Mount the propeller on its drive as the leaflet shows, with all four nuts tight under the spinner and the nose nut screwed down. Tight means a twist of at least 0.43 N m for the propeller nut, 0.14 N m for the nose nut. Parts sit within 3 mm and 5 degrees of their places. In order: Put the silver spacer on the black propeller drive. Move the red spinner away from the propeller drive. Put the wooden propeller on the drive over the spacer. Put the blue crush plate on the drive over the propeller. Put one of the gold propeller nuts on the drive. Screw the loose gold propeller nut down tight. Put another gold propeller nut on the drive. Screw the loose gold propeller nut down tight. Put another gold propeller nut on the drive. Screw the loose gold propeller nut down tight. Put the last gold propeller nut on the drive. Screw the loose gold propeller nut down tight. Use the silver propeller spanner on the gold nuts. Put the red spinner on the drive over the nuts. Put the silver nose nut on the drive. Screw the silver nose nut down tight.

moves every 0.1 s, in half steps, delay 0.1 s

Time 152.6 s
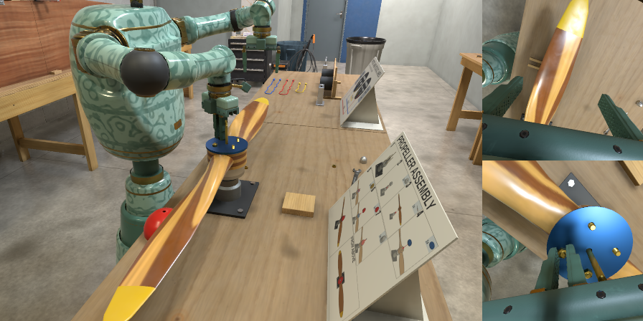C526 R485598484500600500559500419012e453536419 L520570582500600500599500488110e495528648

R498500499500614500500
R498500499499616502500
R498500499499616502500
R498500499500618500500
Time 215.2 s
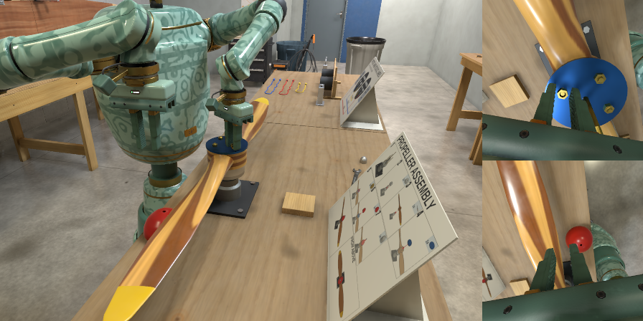C526 R455570404500600500403500523021e385533405 L495598468500600500428500569021e523512527

L499500502500378500500e494490499
L499500502500380500500
L498500499500378500500
L498498499500378500500
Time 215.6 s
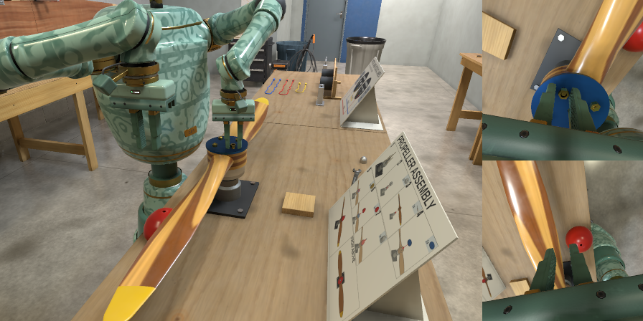C526 R455570404500600500403500523021e385533405 L495598468500600500401500488021e522511527

L500498500500378500500
L499500502500378500500
L499500502500380500500
L499500502500378500500
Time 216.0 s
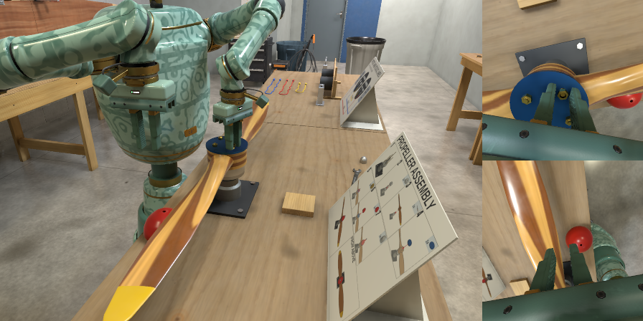C526 R455570404500600500403500523021e385533405 L495598468500600500445500417021e521510527

L500500500500378500500
L500500500500380500500
L500498500500380500500
L499498502500378500500
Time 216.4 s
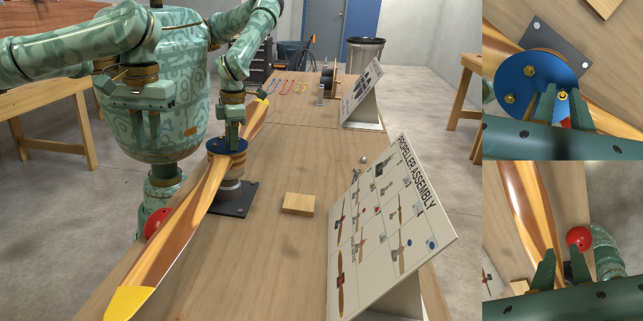C526 R455570404500600500403500523021e385533405 L495599467500600500539500408021e520508526

L499498502502386501500
L499500502502428501500
L500500500500472500500
hold
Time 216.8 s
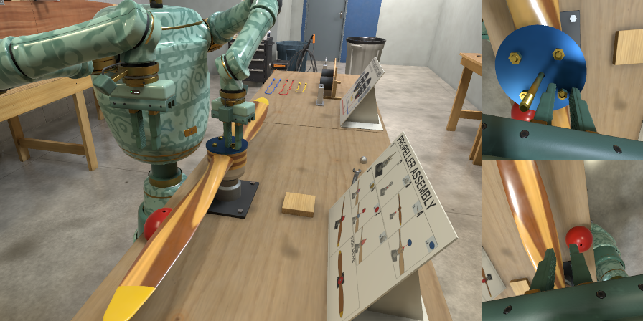C526 R455570404500600500403500523021e385533405 L495598467500600500587500450021e519507526

hold
L499498502500552500486
L499498502500600500500
L499500502500624500500
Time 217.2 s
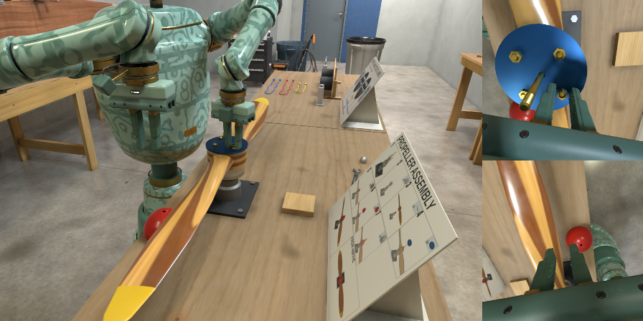C526 R455570404500600500403500523021e385533405 L495598467500600500581500441013e519508526

L500500500500624500500
L499500502500624500500
L499500502500626500500
L499500502500624500500
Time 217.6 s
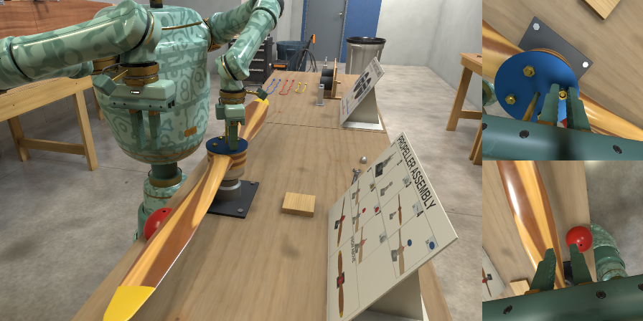C526 R455570404500600500403500523021e385533405 L495598468500600500504500400012e521509526

L499500502500624500500
L499500502500624500500
L499500502500626500500
L499500502500626500500
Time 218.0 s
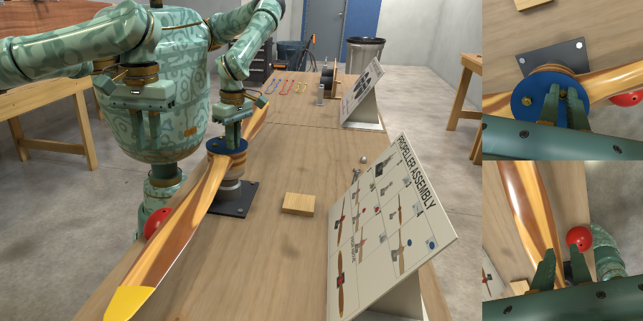C526 R455570404500600500403500523021e385533405 L495598468500600500425500434012e522511526

L499500502500624500500
L499500502500624500500
L499500502500624500500
L501500503500626500500
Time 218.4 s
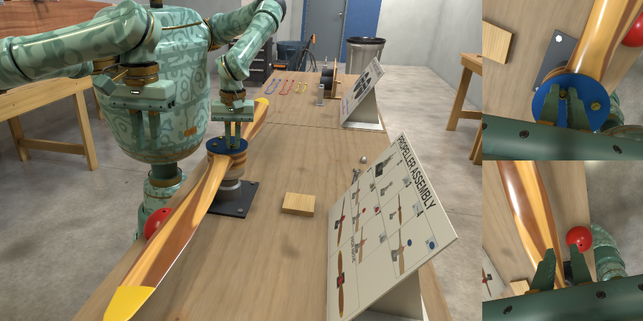C526 R455570404500600500403500523021e385533405 L495598467500600500401500517012e523512527

L501500503500626500500
L501500503500626500500
L501500503500626500500
L501500503500624500500
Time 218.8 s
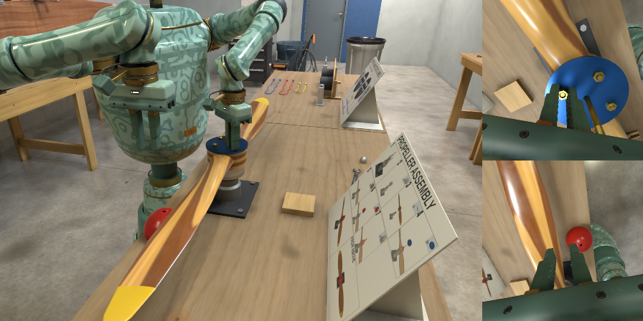C526 R455570404500600500403500523021e385533405 L495599467500600500463500593012e523513527

L501500503500624500500
L502500501500626500500
L502500501500624500500
L501500503498624499500
